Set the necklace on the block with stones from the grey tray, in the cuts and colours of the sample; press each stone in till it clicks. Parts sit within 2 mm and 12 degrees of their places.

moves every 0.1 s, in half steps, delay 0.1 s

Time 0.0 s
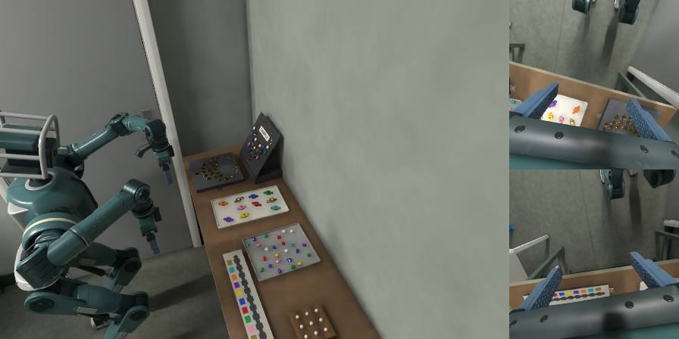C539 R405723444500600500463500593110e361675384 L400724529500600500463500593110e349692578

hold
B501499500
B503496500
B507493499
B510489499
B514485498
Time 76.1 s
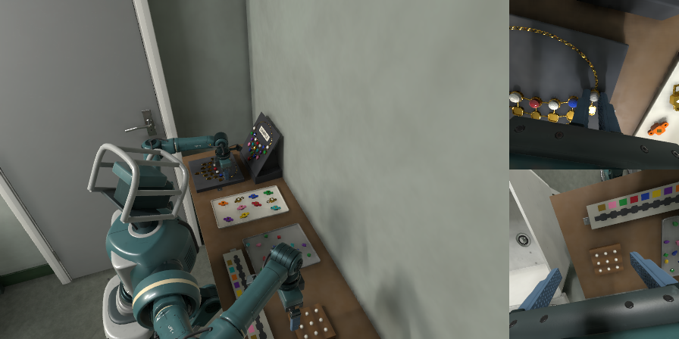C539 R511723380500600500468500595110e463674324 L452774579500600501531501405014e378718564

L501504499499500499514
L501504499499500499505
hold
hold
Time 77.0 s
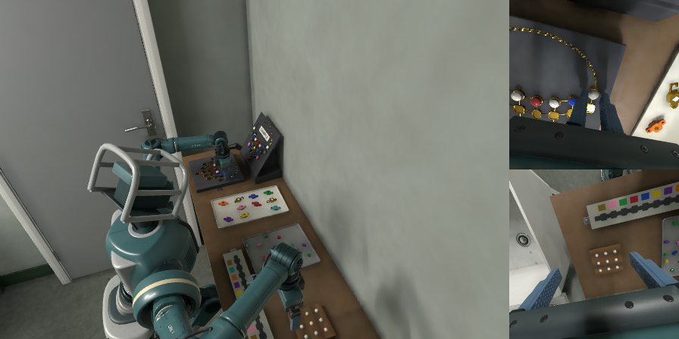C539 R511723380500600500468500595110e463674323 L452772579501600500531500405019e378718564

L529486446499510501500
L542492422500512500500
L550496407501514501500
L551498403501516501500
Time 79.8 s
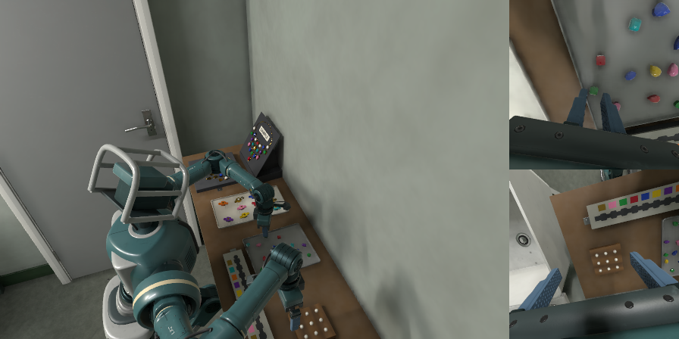C539 R511723380500600500468500595110e463675323 L498776490500600500484500401023e448723546

L500518500
L500508500
L499504493
L498502486
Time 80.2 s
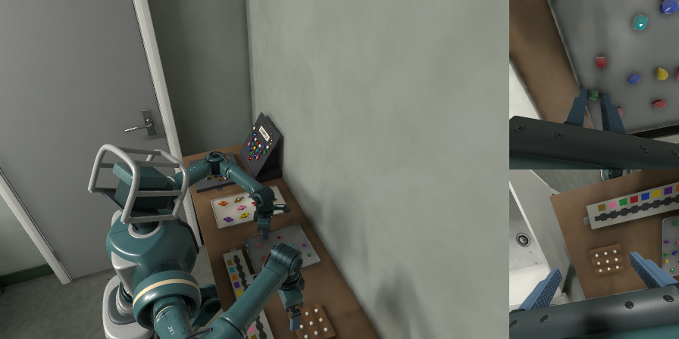C539 R511723380500600500468501595110e463675323 L498778490500600500484500401023e448725546

L496500481
L498498483
L498500489
L499500496
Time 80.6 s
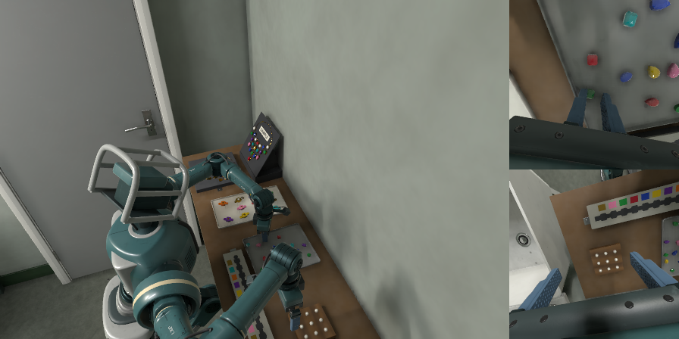C539 R511723380500600500468501595110e463675323 L498778486500600500484500401023e450725544

L500494500
L501486504
L504484504
L506488503
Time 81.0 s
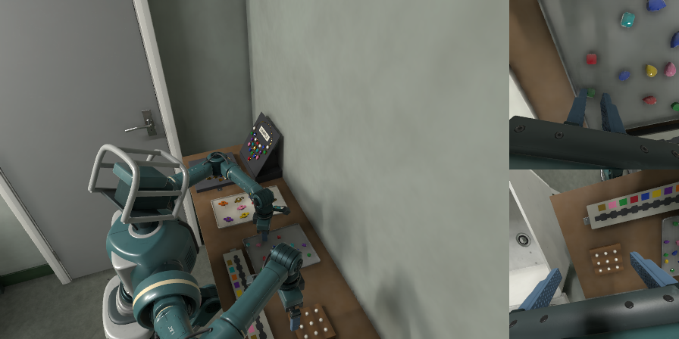C539 R511723380500600500468501595110e463675323 L498776487500600500484500401023e450724544

L507488502
L507486502
L504490502
hold
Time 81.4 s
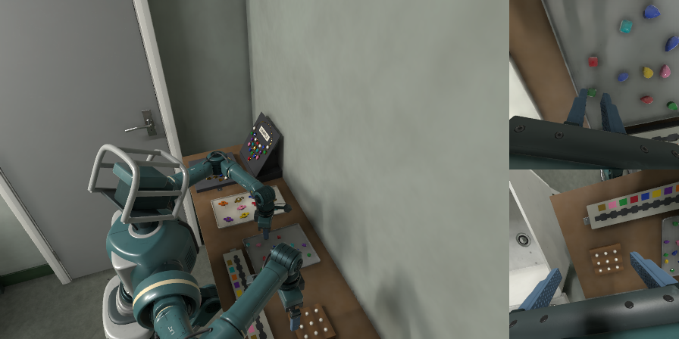C539 R511723380500600500468500595110e463675323 L499774487500600500484500401023e450723544

hold
L501510501
L501520504
L500524503
L500522500
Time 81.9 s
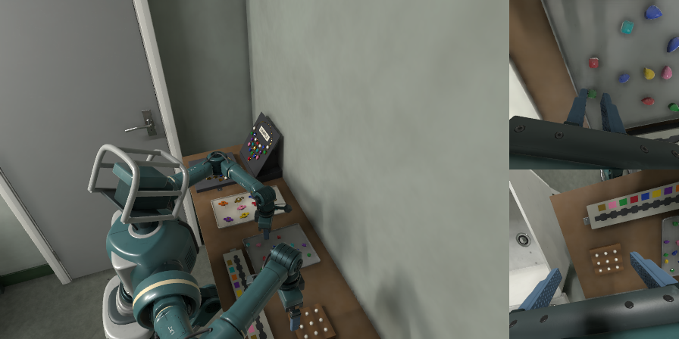C539 R511723380500600500468500595110e463675323 L499776488500600500484500401023e450724544

L500516500
L500510500
hold
hold
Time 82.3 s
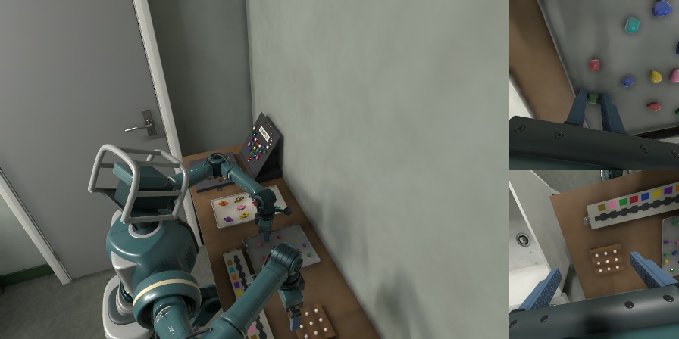C539 R511723380500600500468501595110e463675323 L499779488500600500484500401023e450725544

hold
L500500500500500500477
hold
hold
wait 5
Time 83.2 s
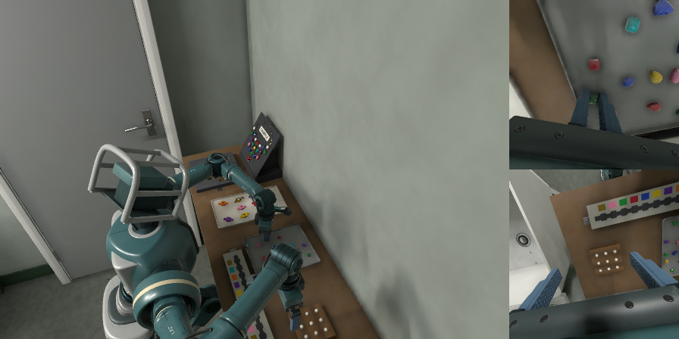C539 R511723380500600500468500595110e463675323 L499779488500600500484500401014e450725544

hold
hold
L500492500
L500478500
L500474500
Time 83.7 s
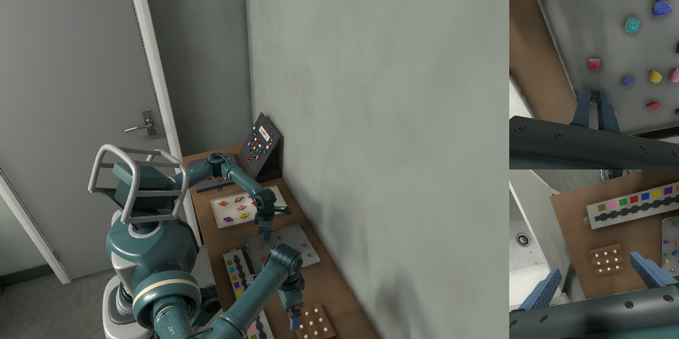C539 R511723380500600500468501595110e463675323 L499778488500600500484500401013e450725544

hold
hold
L500500500
hold
L497490506500498500500
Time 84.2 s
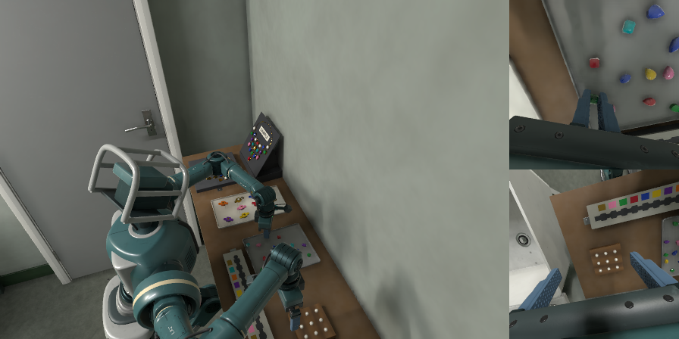C539 R511723380500600500468501595110e463675323 L499775488500600500484500401013e450724544

L491474520
L479466542500496500500
L465470568500492500500
L455478589500490500500
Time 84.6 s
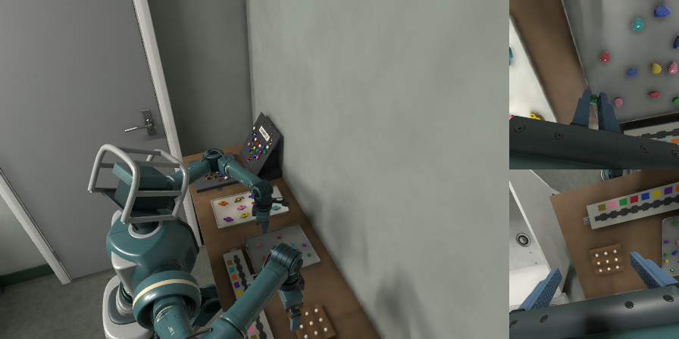C539 R511724380500600500468500595110e463675323 L495770496500600500487500401013e443721550

L450488599499490501500
L449494600500490500500
L449498600500490500500
L447500604501490501500
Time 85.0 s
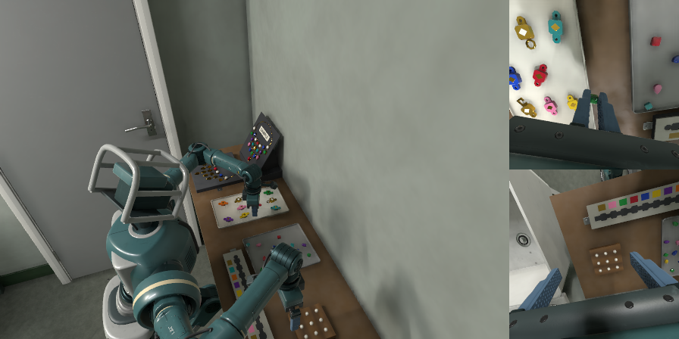C539 R511724380500600500468500595110e463675323 L485768517501600500495500400013e424721561

L448502603501490501500
L448500603500490500500
L449500600500490500500
L449500600500488500500
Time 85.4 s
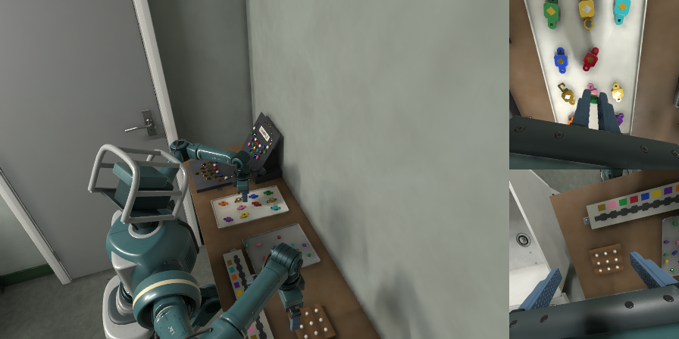C539 R511723380500600500468500595110e463675323 L474768538501600499502499400013e404720566

L448500603501488501500
L450500602501490501500
L448500603500490500500
L448500603500490500500
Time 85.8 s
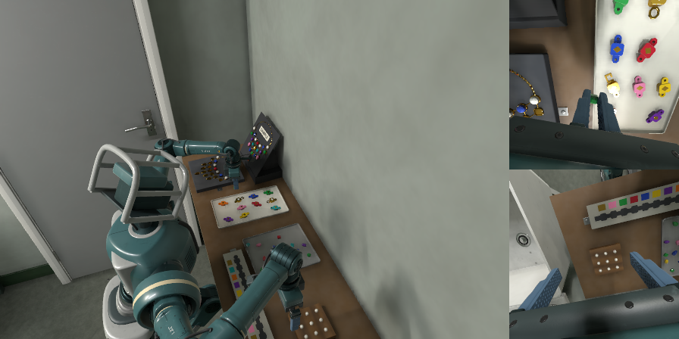C539 R511723380500600500468500595110e463675323 L465768557500600500509500400013e392720566

L448500603500490500500
L448500603501490501500
L449500600503490500500
L449500600501490499500
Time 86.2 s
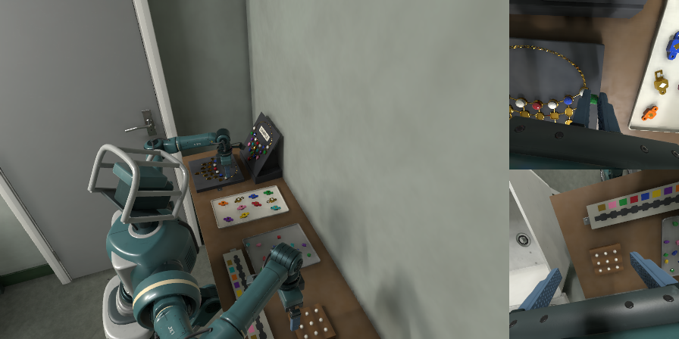C539 R511723380500600500468500595110e463675323 L454768578500600499516499401013e381718565

L448500603501488499500
L450500602500488500500
L450500602501490501500
L450502599501490501500
